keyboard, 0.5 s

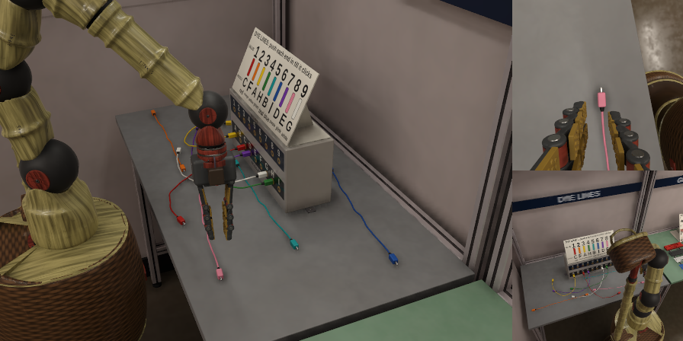R -105 760 990, 3 99 -17, -98 -1 -22, 24. Base. Camera 1737, -1 52 85, 100 3 0

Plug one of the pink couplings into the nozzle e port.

> a8 f49 w1 e3
